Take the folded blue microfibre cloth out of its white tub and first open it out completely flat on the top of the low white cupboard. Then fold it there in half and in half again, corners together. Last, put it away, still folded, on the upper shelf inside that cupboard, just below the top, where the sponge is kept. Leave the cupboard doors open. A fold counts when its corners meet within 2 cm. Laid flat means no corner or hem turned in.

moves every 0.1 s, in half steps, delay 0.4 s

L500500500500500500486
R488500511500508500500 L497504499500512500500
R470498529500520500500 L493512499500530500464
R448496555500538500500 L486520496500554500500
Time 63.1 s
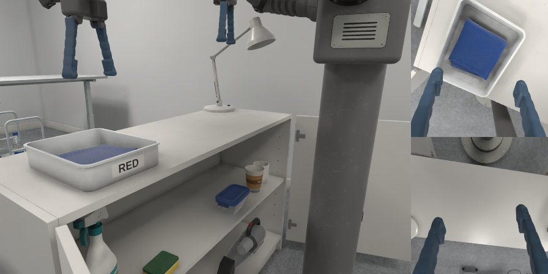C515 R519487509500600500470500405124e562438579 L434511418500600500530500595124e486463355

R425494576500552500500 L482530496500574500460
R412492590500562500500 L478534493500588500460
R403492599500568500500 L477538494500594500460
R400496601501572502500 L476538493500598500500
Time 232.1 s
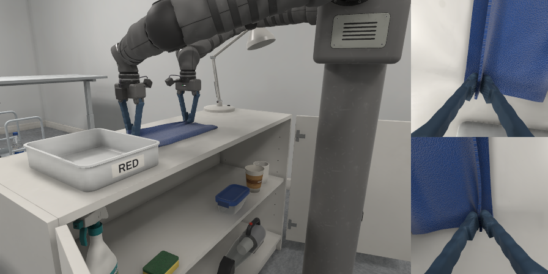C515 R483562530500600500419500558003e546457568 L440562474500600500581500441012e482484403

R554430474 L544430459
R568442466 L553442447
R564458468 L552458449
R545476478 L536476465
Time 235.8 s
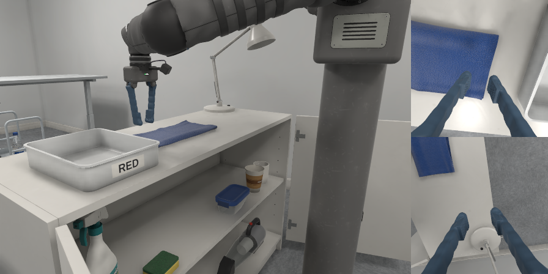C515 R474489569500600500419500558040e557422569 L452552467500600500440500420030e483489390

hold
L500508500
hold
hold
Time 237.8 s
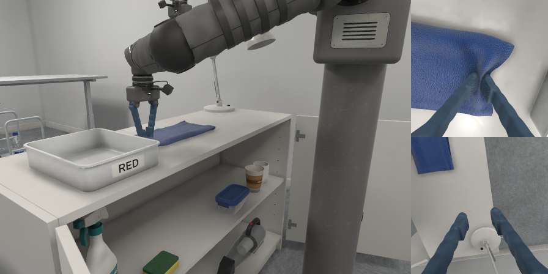C515 R474489569500600500419500558040e557422569 L452563468500600500440500420006e486495391

L521448527
L534420547
L545404562
L555398573
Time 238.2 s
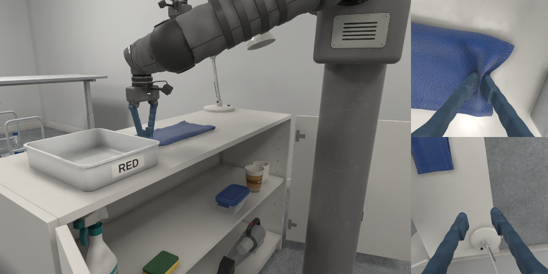C515 R474489569500600500419500558040e557422569 L453563468500600500440500420005e485494391

L559400582
L568410589
L571432596
L578466604
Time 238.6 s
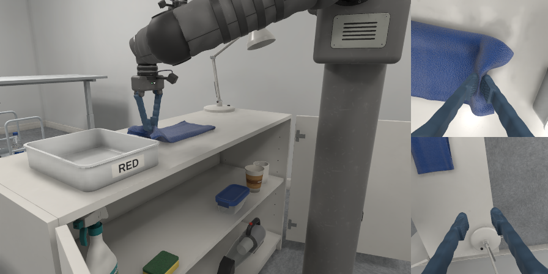C515 R474489569500600500419500558040e557422569 L458552475500600500440500420005e483488396

L579504605500500500500
L576538605
L570558594
L560562579
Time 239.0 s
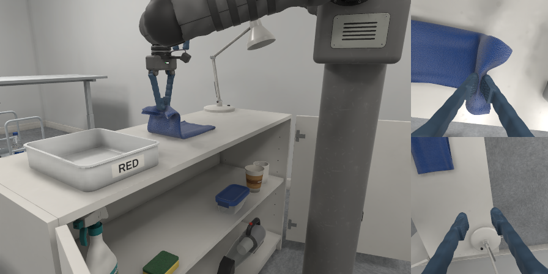C515 R474489569500600500419500558040e557422569 L468539488500600500440500420004e481480408

L545552560
L529534537
hold
hold
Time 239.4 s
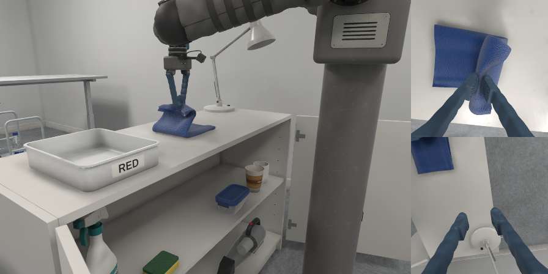C515 R474489569500600500419500558040e557422569 L479544504500600499440500420004e486483422

hold
hold
hold
hold
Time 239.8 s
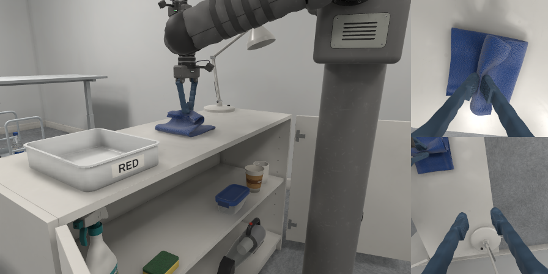C515 R474489569500600500419500558040e557422569 L484549510500600500440500420004e488486426

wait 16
L505518509
L512538518
L518554525
L519556526
L515542519
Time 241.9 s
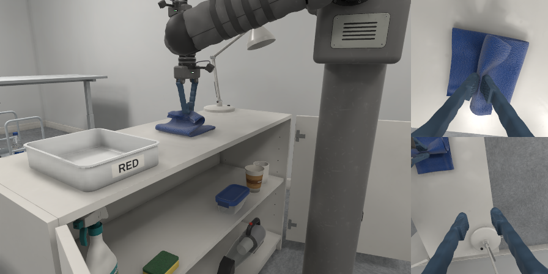C515 R474489569500600500419500558040e557422569 L484549510500600500440500420004e489486426

hold
hold
hold
hold
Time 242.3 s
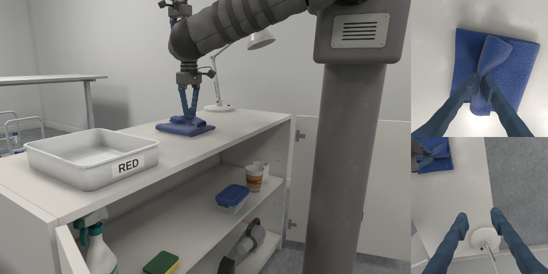C515 R474489569500600500419500558040e557422569 L486557513500600500440500420004e492491430

hold
L505500504500500500534
L509500513500500500540
L519498526500500500540
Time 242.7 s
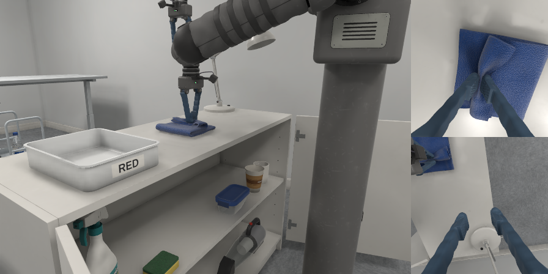C515 R474489569500600500419500558040e557422569 L487558514500600500440500420004e493491431

L527494538500500500540
L534488547500500500540
L538476550500500500529
L528448540
L512420518
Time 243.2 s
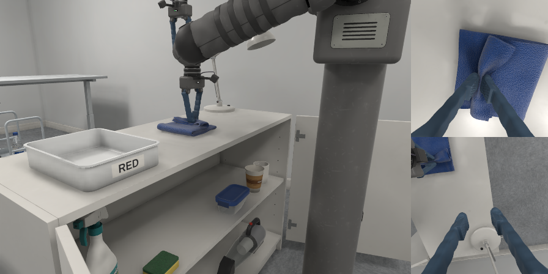C515 R474489569500600500419500558040e557422569 L489558517500600500440500420021e494491434

L478404484
L449406455500500500496
L419422432
L403440420500500500494
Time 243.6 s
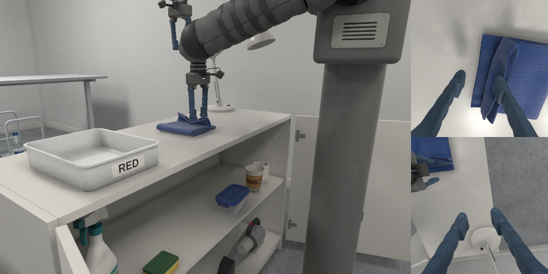C515 R474489569500600500419500558040e557422569 L494552523500600500440500420050e496487440

L406460421
L421472433
L449482455
L472490477
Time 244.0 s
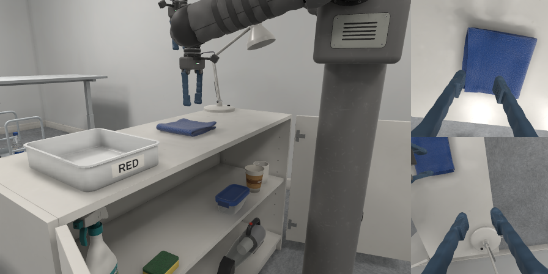C515 R474489569500600500419500558040e557422569 L486540517500600500440500420050e491481435

hold
hold
hold
hold
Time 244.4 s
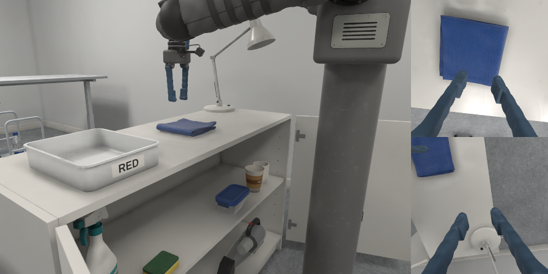C515 R474489569500600500419500558040e557422569 L474536507500600500440500420044e485478424

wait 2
L502506504500482500500
L505512509500464500500
L508520514500440500500
L510524519500422500500
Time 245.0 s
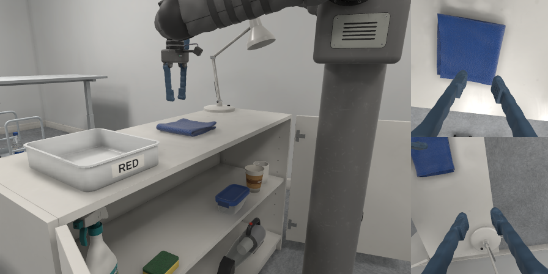C515 R474489569500600500419500558040e557422569 L474535507500600500440500420044e485478424

L511528521500412500500
L510530524500406500500
L510530524500404500500
L510530524500404500500
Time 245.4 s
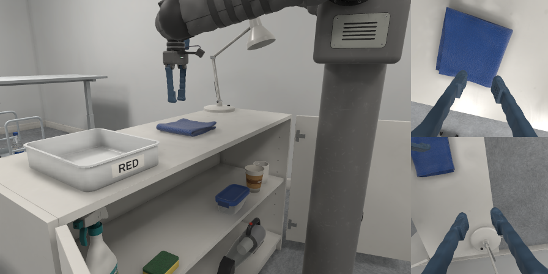C515 R474489569500600500419500558040e557422569 L475538508500600500462500408044e486477426

L513530525500404500500
L513530525500404500500
L510530524500404500500
L510528524501408502500
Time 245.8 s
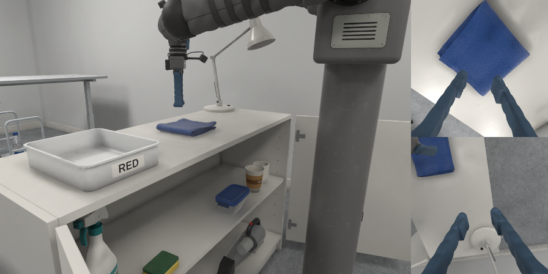C515 R474489569500600500419500558040e557422569 L476542511500600500505500400044e487477428

L509524520501418502500
L508520516501434502500
L506514511502456499500
L503508505
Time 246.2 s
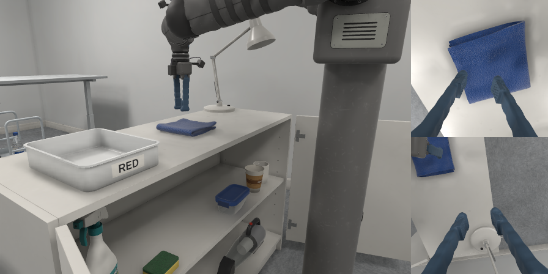C515 R474489569500600500419500558040e557422569 L478547516500600499558499419044e489477433

hold
L501500502500496500500
L500500500
hold
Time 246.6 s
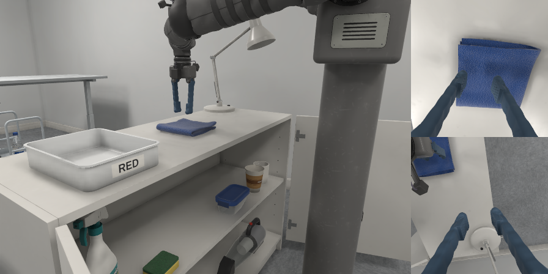C515 R474489569500600500419500558040e557422569 L479550518500600500579500439044e490477435

hold
L500522500
L500542500
L500558500
L500558500
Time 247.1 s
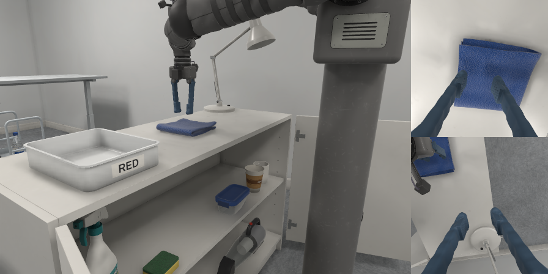C515 R474489569500600500419500558040e557422569 L479550518500600500580500440044e490477435

L501552502
L500542500
L500530500
L500516500
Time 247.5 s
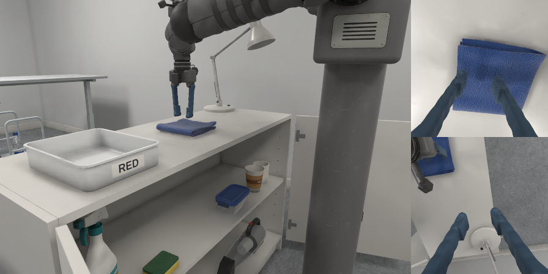C515 R474489569500600500419500558040e557422569 L479555518500600500580500440044e491481436

hold
hold
L502506499500500500490
L502506499500500500490
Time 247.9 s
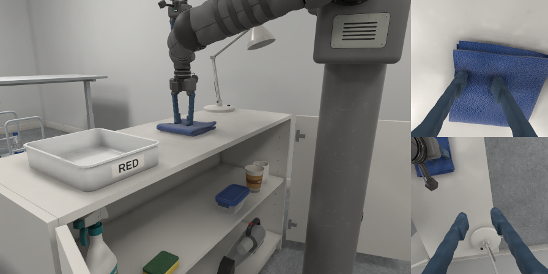C515 R474489569500600500419500558040e557422569 L479561518500600500580500440044e493484437

L502506499500500500490
hold
L499506498500500500490
L499506498500500500490
L499506498499500498490
L499506498499500498490
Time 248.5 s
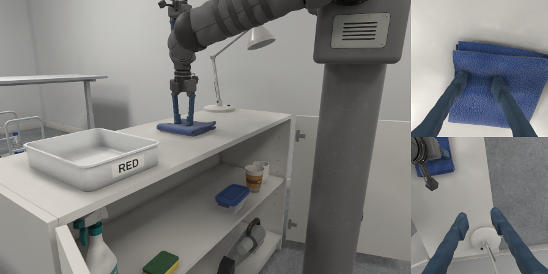C515 R474489568500600500419500558040e557422569 L479561518500600500580500440035e493484436

hold
L502504499500500500490
L502504499500500500490
L501504497500500500490
L499504498500500500492
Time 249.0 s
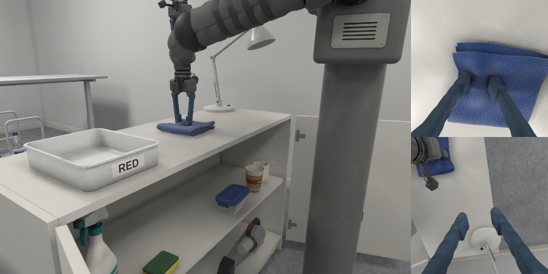C515 R474489569500600500419500558040e557422569 L479562518500600500580500440024e493484437

L499504498500500500492
L499504498500500500492
hold
L502504499500500500494
